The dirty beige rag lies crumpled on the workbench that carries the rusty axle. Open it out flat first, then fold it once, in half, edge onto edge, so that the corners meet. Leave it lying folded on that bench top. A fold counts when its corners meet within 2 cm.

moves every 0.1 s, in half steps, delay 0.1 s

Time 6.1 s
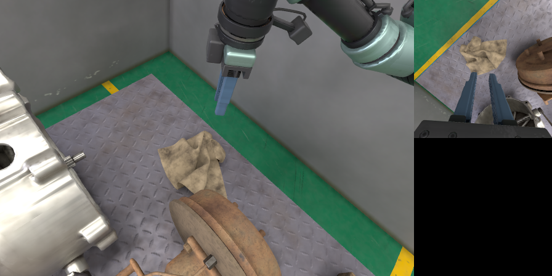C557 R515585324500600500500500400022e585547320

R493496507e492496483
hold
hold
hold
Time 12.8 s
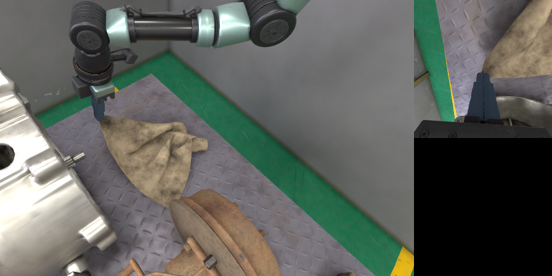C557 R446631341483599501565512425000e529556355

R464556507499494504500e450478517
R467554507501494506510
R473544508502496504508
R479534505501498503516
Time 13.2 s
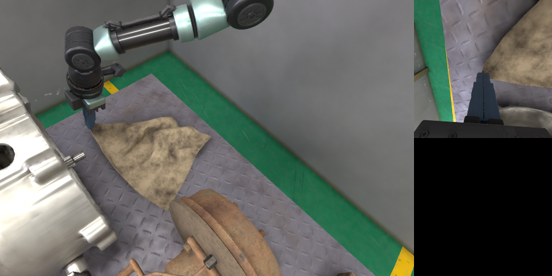C557 R439644343480598501569515429008e518550357

R489520502
R496508499
hold
hold
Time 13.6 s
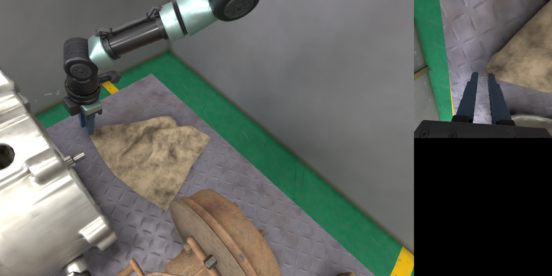C557 R436647344479598501569515429018e514549356

R500500500
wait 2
R507478500500498500500
R514454500
R533440501499500497500
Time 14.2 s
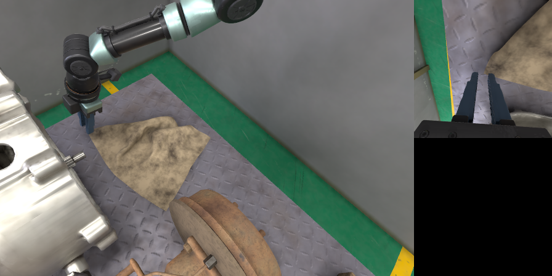C557 R438642344479598500569515430018e519551357

R555434501499500494500
R574436501500500493500
R585440502501500491500
R591442501502500489500
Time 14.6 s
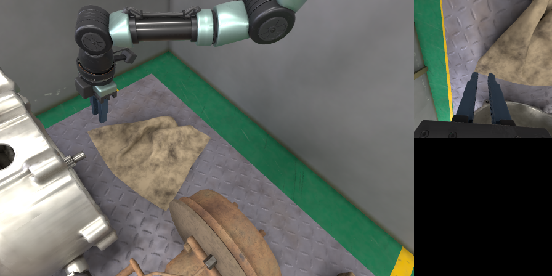C557 R453628344483599500570512429018e538558352

R592442499501500488503
R594444500501500488500
R594444503501500488500
R593444502501500488500
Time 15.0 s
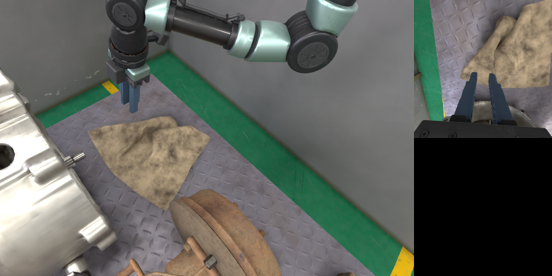C557 R473615344490600500571507429021e554559338

R594444500501500488500
R591446501501498488500e549486451
R582450500501498488500
R562462501
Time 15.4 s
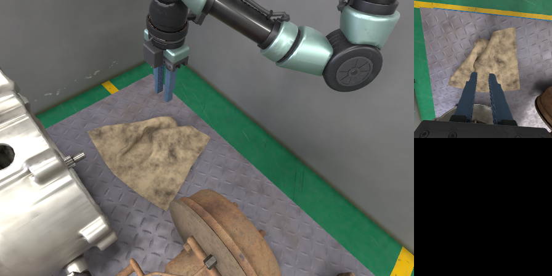C557 R492603344497600500571502430021e565556328

R540476501502500494500
R520488499501500496500
hold
hold
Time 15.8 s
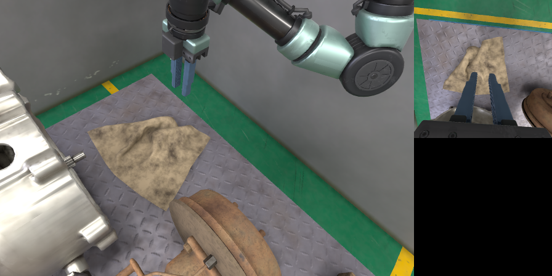C557 R498599344500600500571500430021e568555326

hold
R501518506500482500500
R502538511500462500500
R503552514500448500500
R502560518500438500500
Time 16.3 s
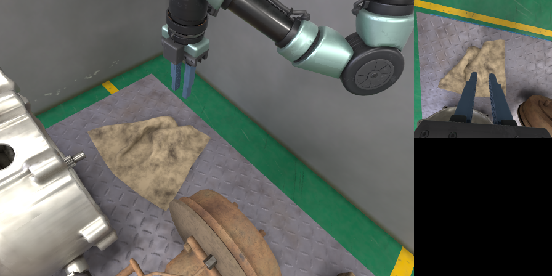C557 R498605346500600500583500445021e570555328

R502564518500434500500e507502512
R502564518500432500500e504502512
R502564518500432500500e503502517
R501564520500434500500
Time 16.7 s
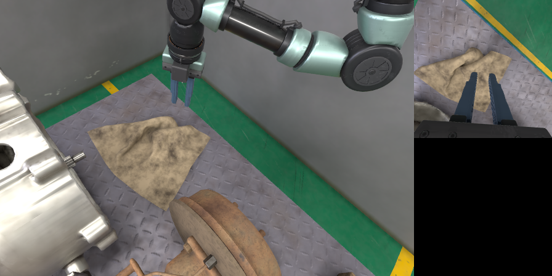C557 R499619350501600500600499493021e571556331

R502562518500436500500
R502554516499442502500
R501540513501458503500
R500526507502472501500
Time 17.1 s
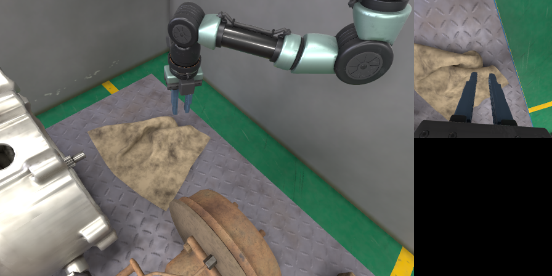C557 R499632354501600500593500538021e571557335

R501512503500486500500
hold
hold
R495516504499490502503
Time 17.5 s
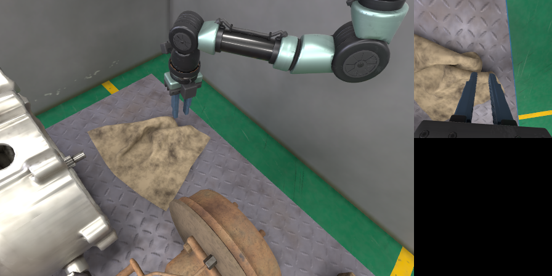C557 R499635354500600500589500546021e570557336

R492534509497478505504
R488544511496472507500
R487546513496470507500
R489542509496476507500
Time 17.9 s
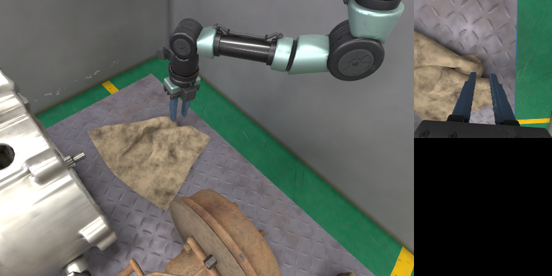C557 R497643356497600497580504560025e568558339

R493534507498484506500
R498524503
R499516502
hold
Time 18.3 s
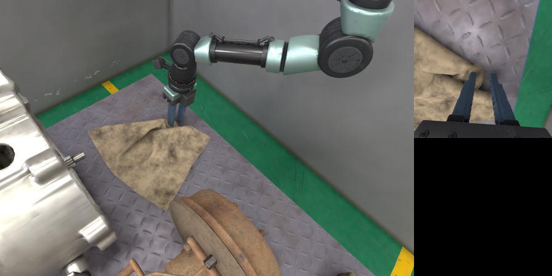C557 R496649357495600495573507568025e566558340

R500502500
R500502500500500500475
hold
hold
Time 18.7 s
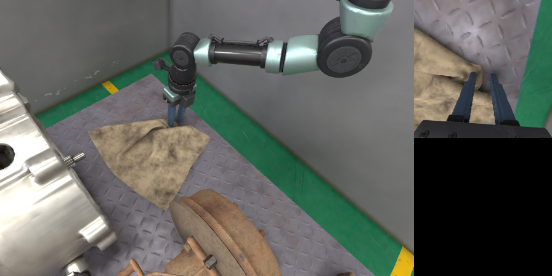C557 R495650357495600495573507568011e566558340

hold
hold
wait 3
R495480504502502497500
R489454509504504493500
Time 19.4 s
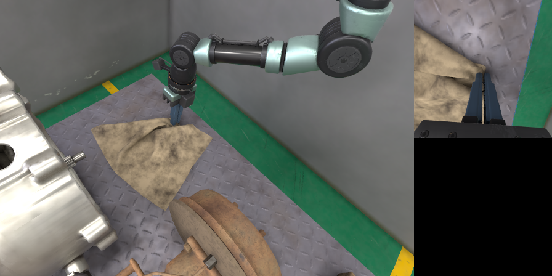C557 R495649357495600495573507568002e566558340

R483432515506506492500
R476420518504506493500
R470418523503506495500
R466420530502508497500
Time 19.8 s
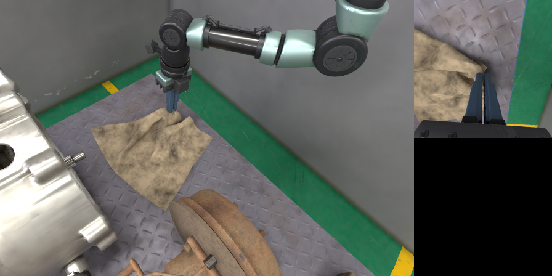C557 R491633361499600499576501565002e562559342

R466426530499508497500
R468434527499506497500
R475452519501504498500
R484470513500504500500
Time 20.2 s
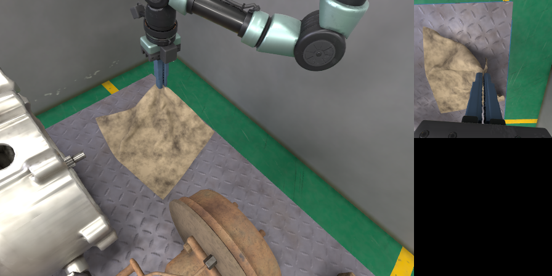C557 R483618367500600500579500561002e554560345

R493486507
hold
hold
hold
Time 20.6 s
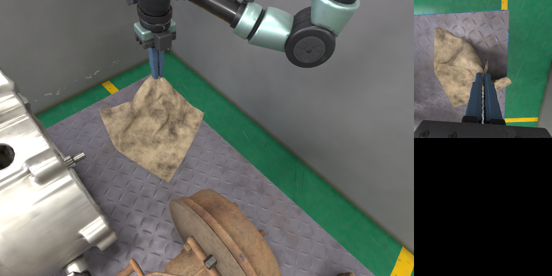C557 R482615368500600500580500560002e553560346

hold
R500500500
hold
hold
R503522492
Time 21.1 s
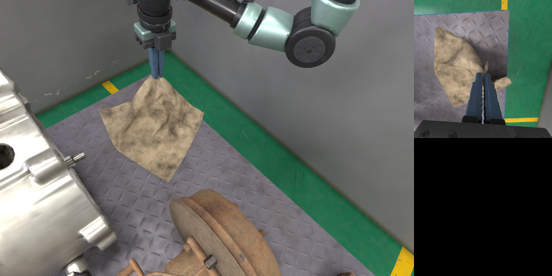C557 R482615368500600500580500560002e553560346

R508546484
R516560477502500501500
R520562470
R523560465e525498481
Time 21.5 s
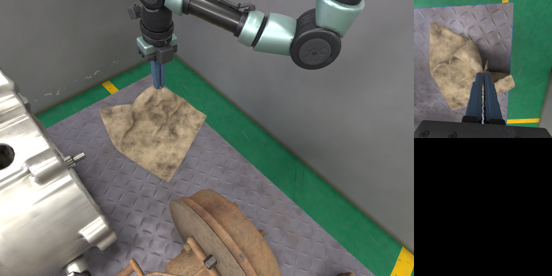C557 R484625364500600500580500560002e558559344

R526556465
R526552465
R525550466
R523544470
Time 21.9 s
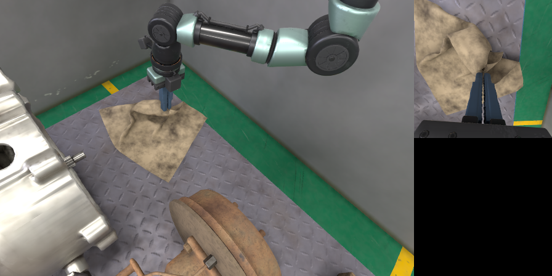C557 R490638356500600500580500560002e563559341

R521538473
R516528480
R509518487
R504508493
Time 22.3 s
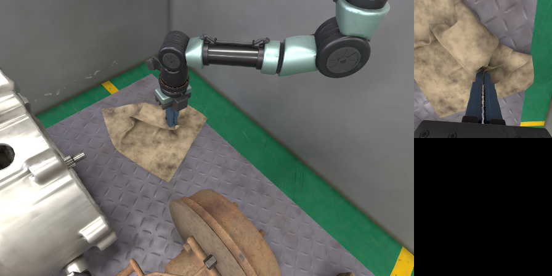C557 R494645351500600500580500560002e565558340

hold
hold
hold
R492494509
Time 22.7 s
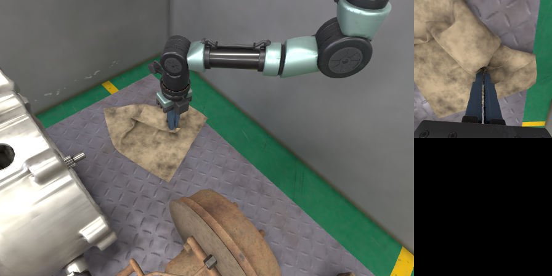C557 R494646351500600500580500560002e565558340

R481488518
R473490525
R468496529
R468502529
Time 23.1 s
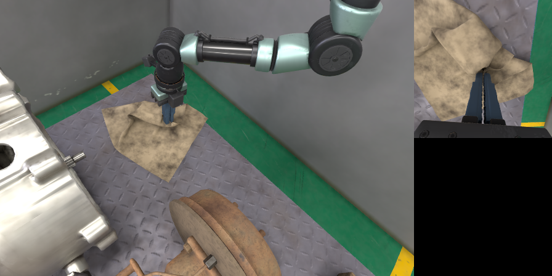C557 R489644356500600500580500560002e560559342

R469506528
R478506522
R487506513
R494504506
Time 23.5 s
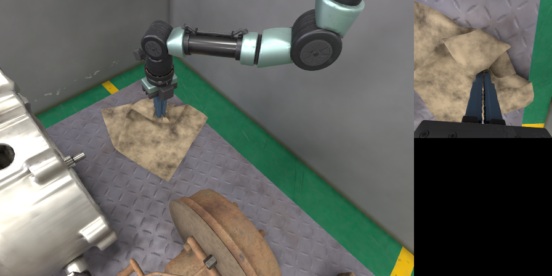C557 R484645361500600500580500560002e554560345

hold
hold
R500500500500500500510
R500500500500500500508
hold
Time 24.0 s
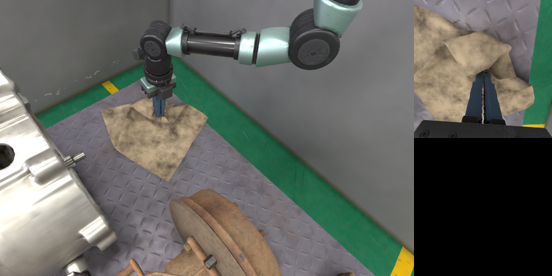C557 R484646361500600500580500560012e554560345

hold
hold
hold
R500494500500500500508
R500486500
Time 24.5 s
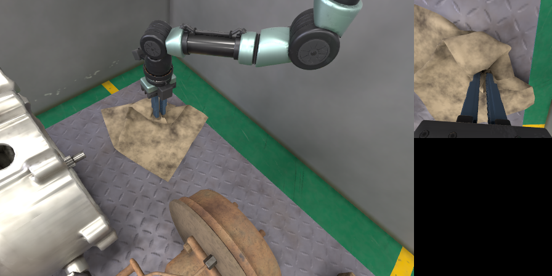C557 R484645361500600500580500560012e554560345

R500472500500504500500
R500456500500510500500
R502454504500528500500
R506466509498552499500
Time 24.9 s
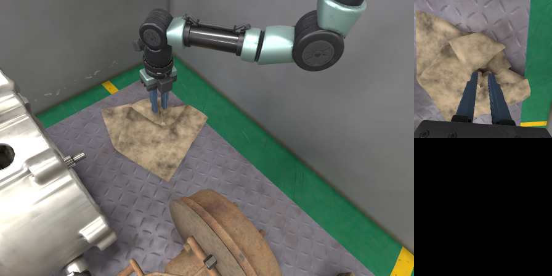C557 R484637361500600500586500551018e556560344

R508482510498572499500
R508494513501588498500
R510500514501594498500
R510500514500596500500
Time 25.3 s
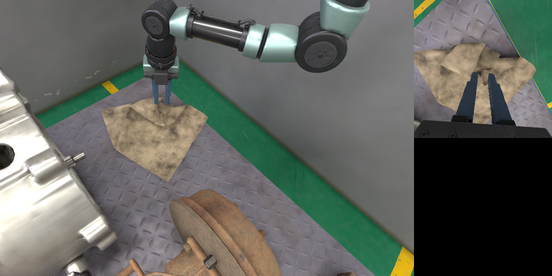C557 R486634364500600500600500490018e557560343

R508500513500598500500
R508500513500598500500
R510500514501596498500
R510500514501596498500e499498487
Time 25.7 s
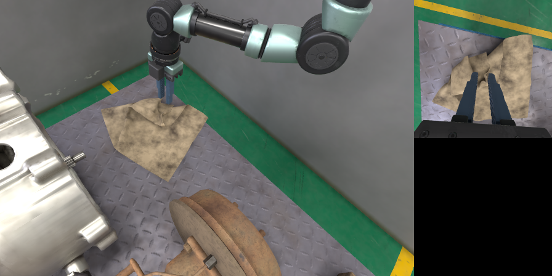C557 R488634367500600500566500425018e558559342

R510500514500598500503
R510500514500598500500
R508500513500594500500
R508500513500590500500
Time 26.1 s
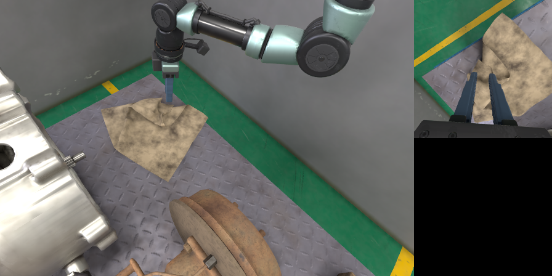C557 R490634370500600500498500400021e558559339

R508502510500574500500
R504502508501552498500
R502500504501530498500
hold
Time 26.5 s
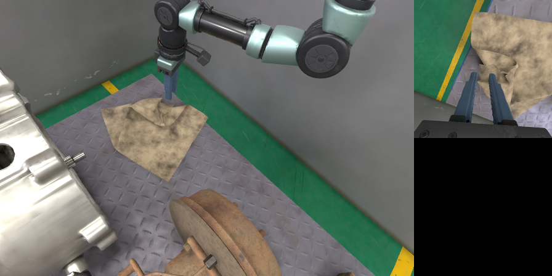C557 R491635372501600500457500410021e557559339

hold
R496502481500478500505
R493506459500456500513
R489508445499440502500
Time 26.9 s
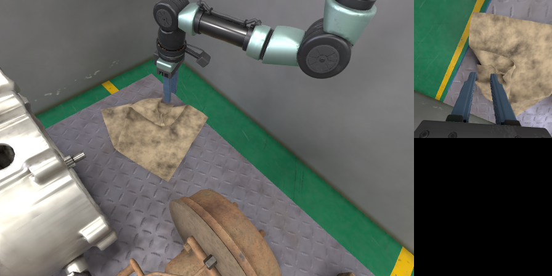C557 R490635367501600500472500404034e558559338

R486510435499428502509
R486510431500424500500
R487510429500424500508
R485508430499424502500
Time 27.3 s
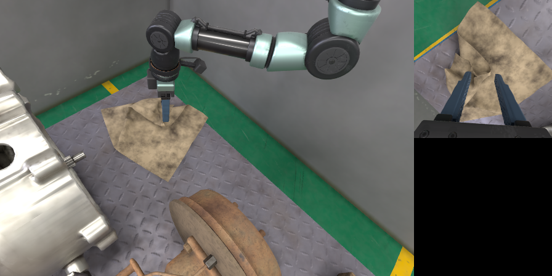C557 R488637352501600500528500404051e560559339

R485510430499424502508
R486512435500428500500
R489516442500438500500
R492524461499458502500
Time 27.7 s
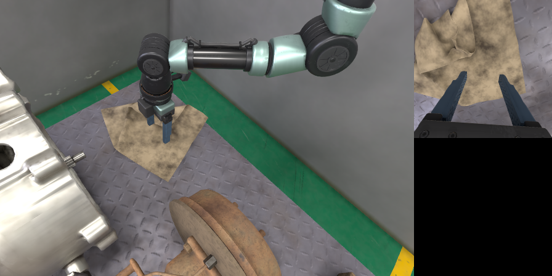C557 R484640338500600500574500433059e558559341

R496532478499476502500
R497534491
R499534497500498500500
R500528500
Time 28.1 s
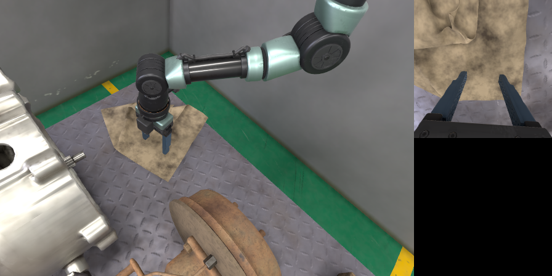C557 R484648335500600500581500441059e555559342

R500518500
hold
hold
hold
R502504487500506500500
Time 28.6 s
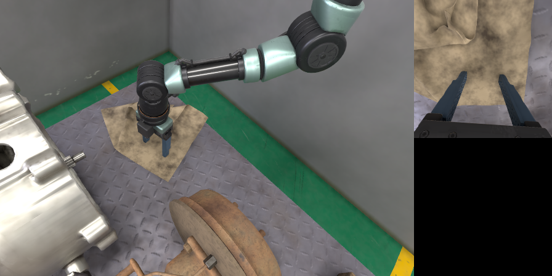C557 R484650335500600500581500441059e554560343

R503504471500512500500
R505504457500516500500
R505504450500520500500
R506504448500522500500
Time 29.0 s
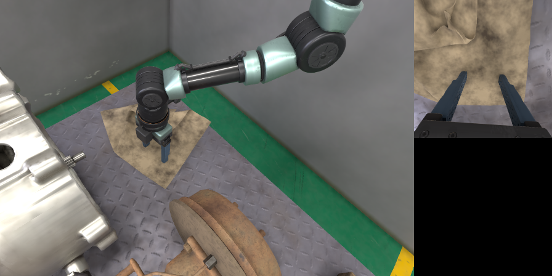C557 R484650328500600500575500434059e553560343

R507504447500522500500
R506504448498520499500
R505506453498518499500
R503506463500514500500
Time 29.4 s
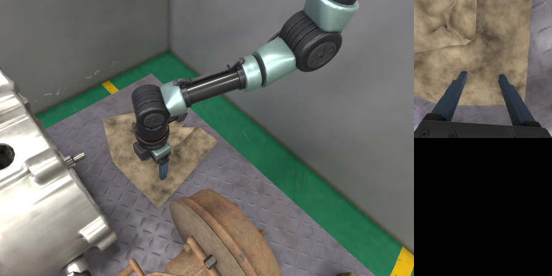C557 R485650317500600500564500423059e550559343

R505506474500510500500
hold
R503506495
hold
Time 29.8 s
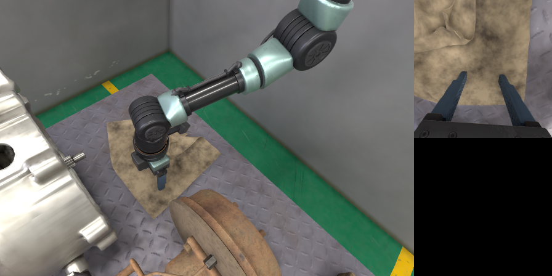C557 R485650313500600500559500420059e549559343

hold
R502484501500502500500
R498464503500502500496
R483454518500504500500
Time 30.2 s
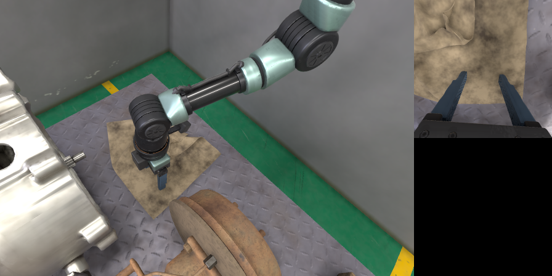C557 R485646313500600500559500419059e551560343

R469458535500508500488
R453470553500512500500
R441482566501514498492
R435488572501514498500
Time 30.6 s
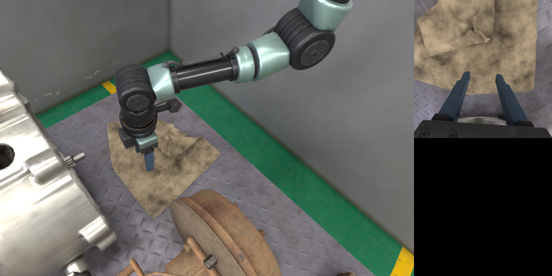C557 R475639324500600500552500415039e546559345

R434490574500516500491
R434490576500516500500
R435492575500514500492e439486536
R437492569500514500500e440482539
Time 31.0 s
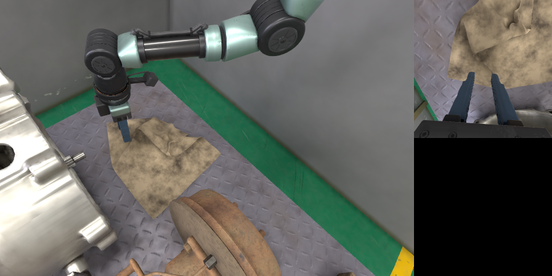C557 R460637340500600500542500409022e533557351

R443492563500514500500
R457492546500510500500
R473496530502506501500
R488498514
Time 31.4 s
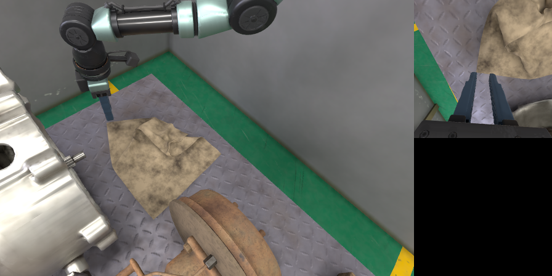C557 R451635351501600500534500406022e523553357

hold
hold
hold
R500518500500504500500
R498536499500506500500
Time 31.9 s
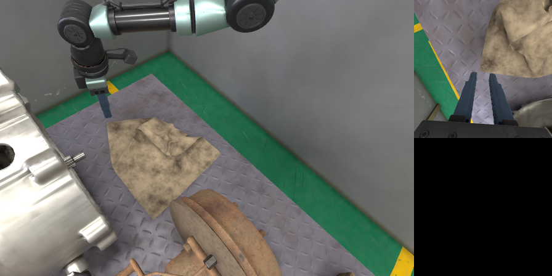C557 R450636352500600500534500406022e523553357

R498546499500506500500
R497548501499506502500
R497542501499504502500
R499532502
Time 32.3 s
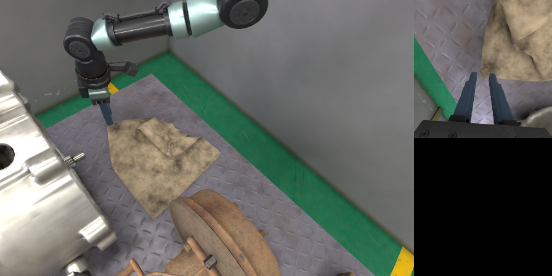C557 R450646351500600500529500404022e518551356

R500522500500502500500
R498512499
R500506500
hold
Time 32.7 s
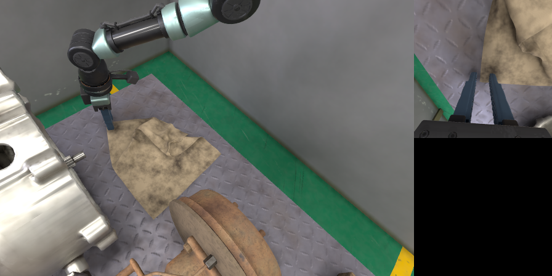C557 R450650351500600500528500404022e515549356

R503506499
R503506499500500500478
hold
hold
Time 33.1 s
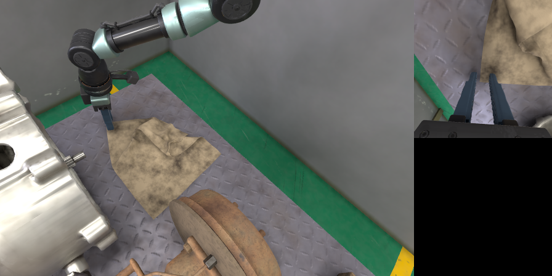C557 R450650351500600499528499404022e515549356

hold
hold
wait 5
R503504499500498500500
R498492496501492503500
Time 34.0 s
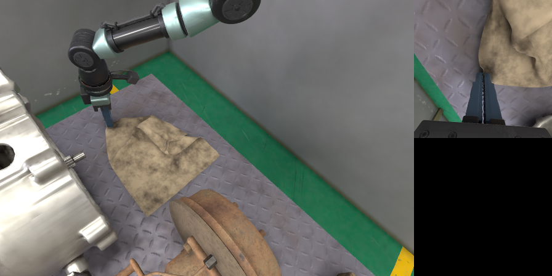C557 R450650351499600499529499404002e516549356

R492478490501484506500
R484464484503476509500
R481458482504470512500
R476468482503468514500
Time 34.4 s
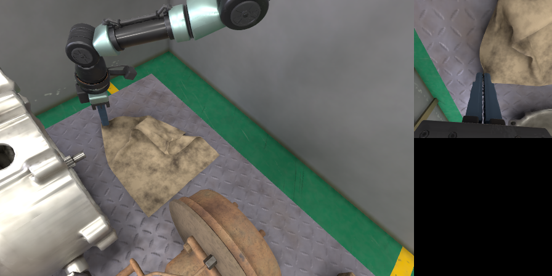C557 R446643348493600500545504411002e521552355

R472486484504468512500
R466510482504470512500
R463526483504472512510
R467528488503476509507
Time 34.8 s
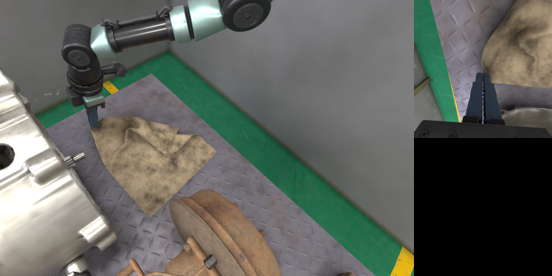C557 R439644344483599500563511423011e518551355

R474524492503482507507
R484514494501490506500
R495506497
hold
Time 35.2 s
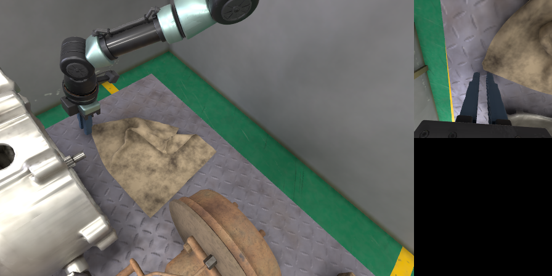C557 R436647343480598500569514429016e514549354

R500502500
hold
hold
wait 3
R506480499
